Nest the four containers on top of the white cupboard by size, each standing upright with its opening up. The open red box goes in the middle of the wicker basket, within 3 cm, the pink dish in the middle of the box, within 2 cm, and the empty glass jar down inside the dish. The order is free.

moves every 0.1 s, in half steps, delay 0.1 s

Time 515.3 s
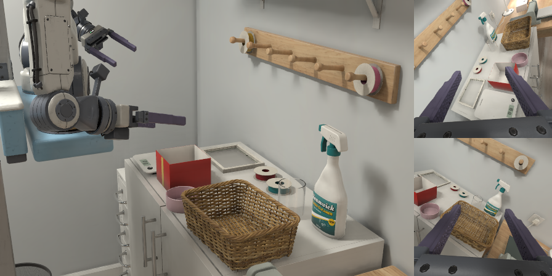C519 R481577506570529566572474435080e431491493 L439570655580539454441539429080e387483646

hold
L505508497499502502500
L515520492500504506493
L530542485500508513500
L546566475500512521495
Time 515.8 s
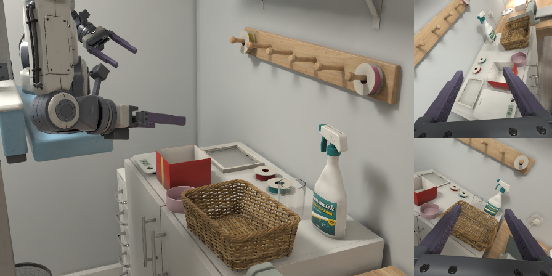C519 R481577506570529566572474435080e431491493 L441573654578541452438537431073e389484647

L558586464502516528500
L565600456502518532494
L565606448505520535500
L565610441507520536495
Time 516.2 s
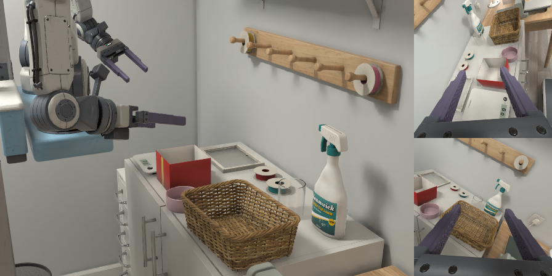C519 R481577506570529566572474435080e431491493 L451588648565553445426526438062e399487654

L561610436509518537500
L556612432514518536494
L550612430516520535500
L545612426520520536496
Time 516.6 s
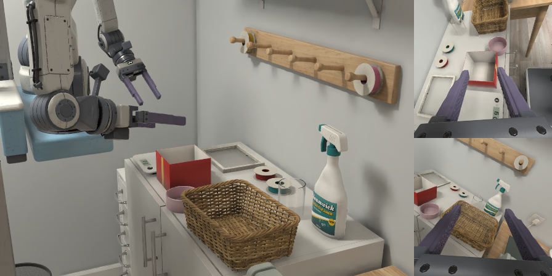C519 R481577506570529565572474435080e431491493 L461606637546568443416514448051e416493656

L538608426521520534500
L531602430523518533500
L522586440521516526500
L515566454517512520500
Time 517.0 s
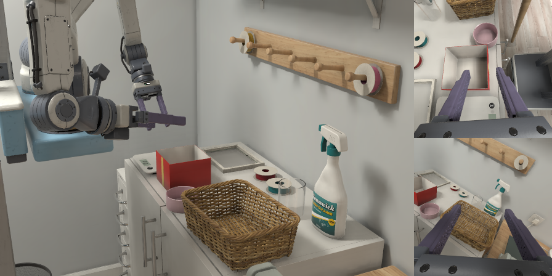C519 R481577506570529565572474435080e431491493 L466623626527581447409503458047e433500649

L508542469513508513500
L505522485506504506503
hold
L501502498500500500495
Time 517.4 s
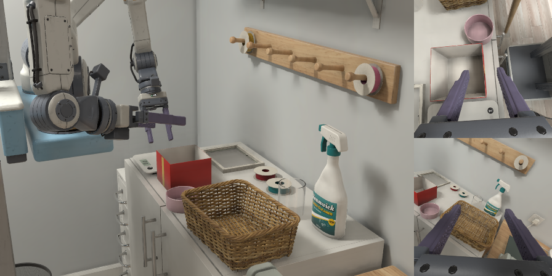C519 R481577506570529566572474435080e431491493 L467628622520585451408500462050e439503646

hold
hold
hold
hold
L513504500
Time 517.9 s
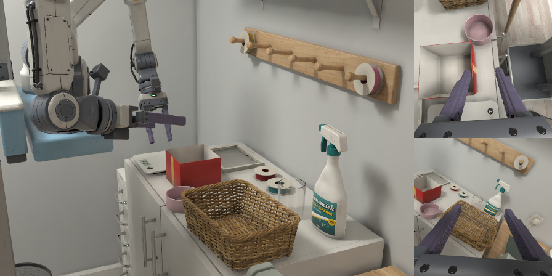C519 R481577506570529566572474435080e431491493 L467628622520585451408500462045e439503646

L527512500
L542530495
L548546488
L541560484
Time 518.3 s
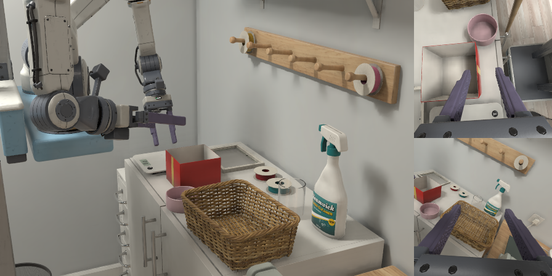C519 R481577506570529566572474435080e431491493 L472632621520585451408500462045e443507645

L528566479
L516564478
L511558478
L508548482
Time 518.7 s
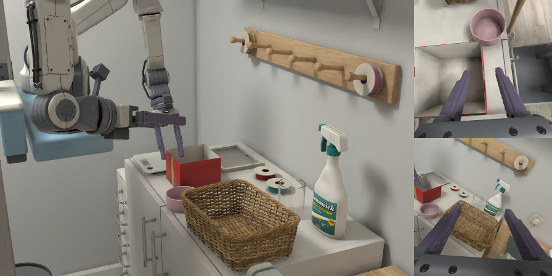C519 R481577506570529566572474435080e431491493 L476642618520585451408500462045e451516645

L504540487
L502526492
hold
hold
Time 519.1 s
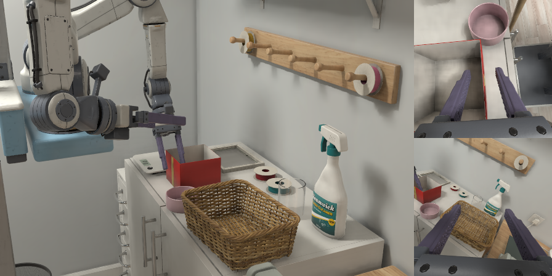C519 R481577506570529566572474435080e431491493 L477647616520585451408500461045e454521644

L501500498500500500460
L500500500500500500460
L500500500500500500476
hold
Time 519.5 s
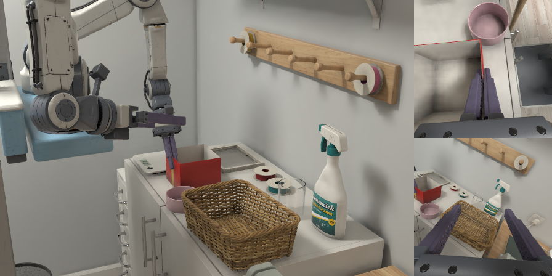C519 R481577506570529566572474435080e431491493 L477647616520585451408500462003e454521644

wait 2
L500498500
L500486500
L500470500
L501446498
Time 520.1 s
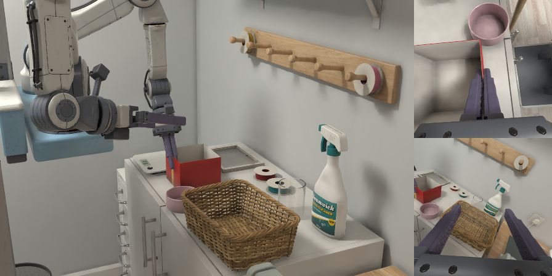C519 R481577506570529566572474435080e431491493 L477646616520585451408500462002e453519644

L501424496
L504402487
L508392475
L512394464
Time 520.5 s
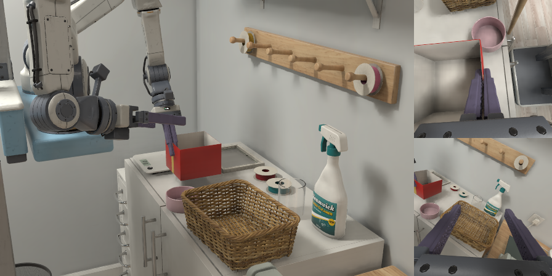C519 R481577506570529566572474435080e431491493 L478632614521585451408500461002e446507639

L514404456
L514424458
L511446466
L507468479
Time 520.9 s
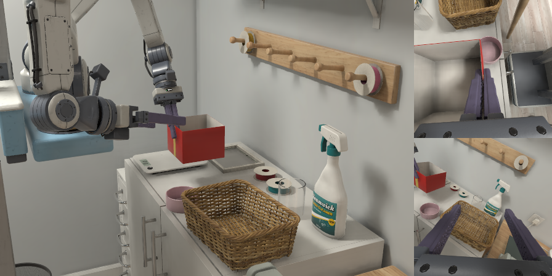C519 R481577506570529566572474435080e431491493 L480619608520585451408500462002e437498632

hold
hold
hold
hold
L505496485
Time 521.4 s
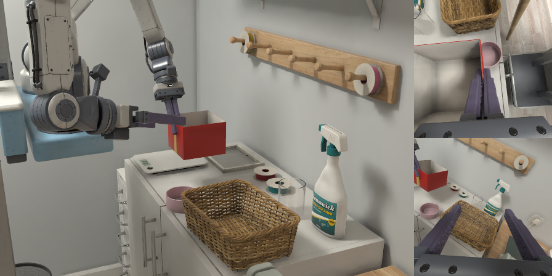C519 R481577506570529566572474435080e431491493 L480617607520585451408500462002e436497631

L511494466
L521490435
L531488411501498498500
L538486388501496498500
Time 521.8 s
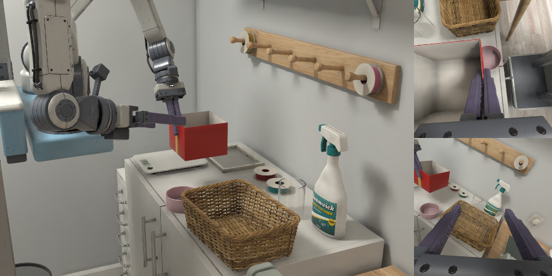C519 R481577506570529566572474435080e431491493 L482616600520585451408500462002e437496626

L541486374
L544488369500496500500
L543490367500496500500
L545494365498496499500
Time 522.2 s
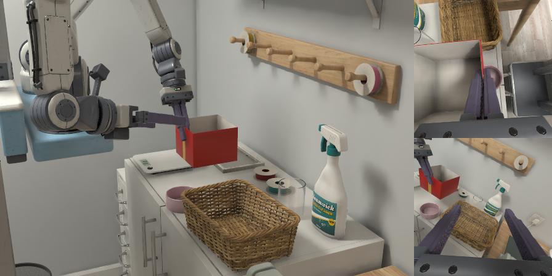C519 R481577506570529566572474435080e431491493 L489614581521585452408500460002e438497614

L545496365498494499500
L545498365
L545500365499494497500
L544504365
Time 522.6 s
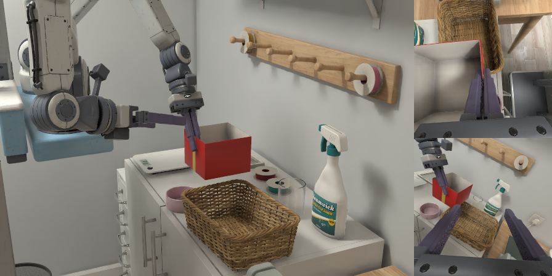C519 R481577506570529565572474435080e431491493 L496614559522585452410499457002e440502602

L544506365499496497500
L544508371500496500500
L541510379
L534508402
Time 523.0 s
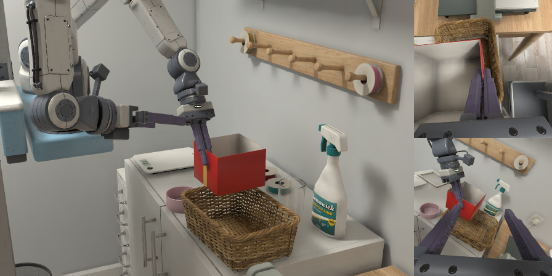C519 R481577506570529565572474435080e431491493 L503615538523585453410500455002e443510590

L523506428499498497500
L514504456
hold
hold
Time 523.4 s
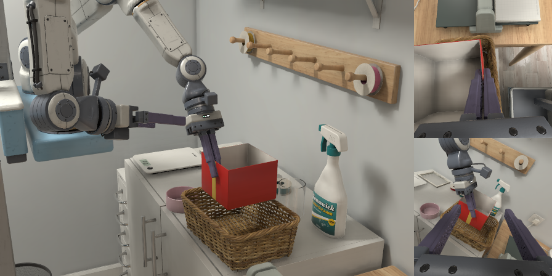C519 R481577506570529566572474435080e431491493 L507617527524585453411500455002e444514585

hold
hold
hold
L501512503500498500500
L501528503
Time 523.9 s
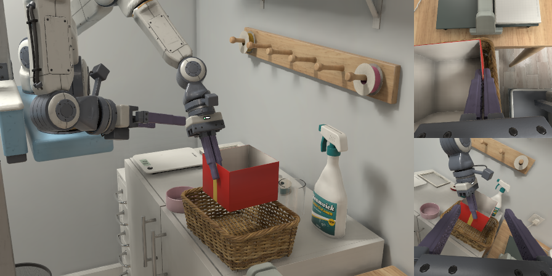C519 R481577506570529566572474435080e431491493 L507617526525585453411500454002e445514585

L501552503
L501570503
L500584500
L500588500
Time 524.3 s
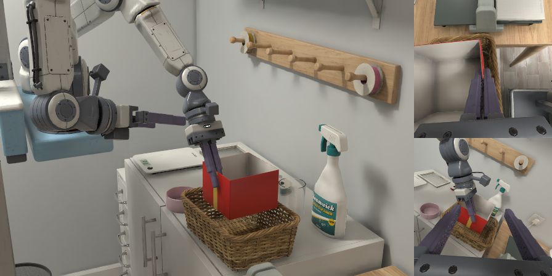C519 R481577506570529566572474435080e431491493 L508625526525585453411500454002e448520583

L500584500
L500574500
L499562502
L499550502
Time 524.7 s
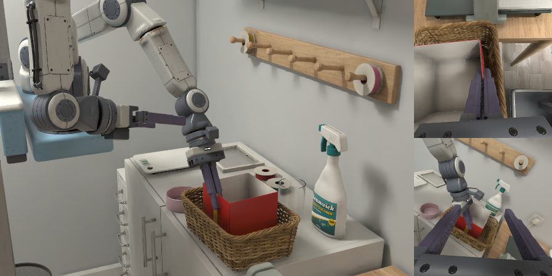C519 R481577506570529566572474435080e431491493 L508638526525585453411500454002e452529581

L500540500
L500530500
hold
L500508500
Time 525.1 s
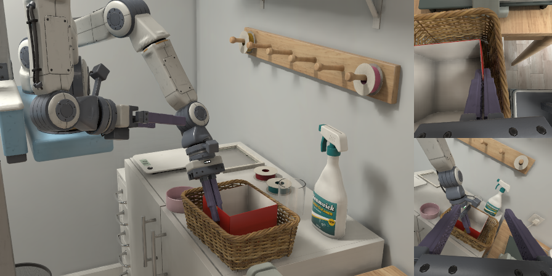C519 R481577506570529566572474435080e431491493 L508645526525585453411500454002e453533580

hold
hold
hold
L500500500500500500514
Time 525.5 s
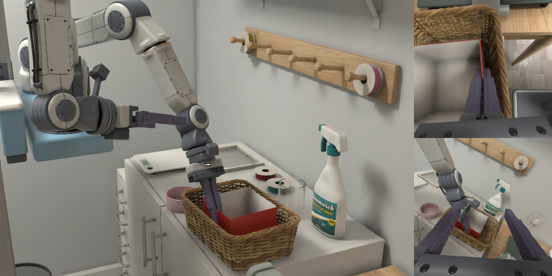C519 R481577506570529566572474435080e431491493 L508645526525585453411500454002e453534580

L500500500500500500510
hold
hold
L500498500
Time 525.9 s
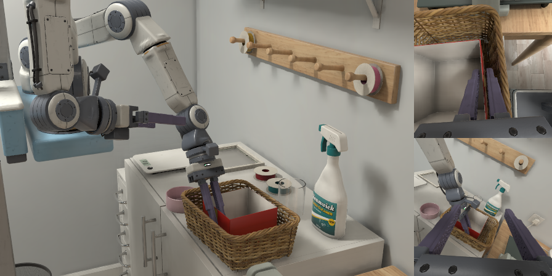C519 R481577506570529566572474435080e431491493 L508646526525585453411500454012e453534580

L499486504
L496468507
L494438513
L489416522502500501503
L475416546506506502500
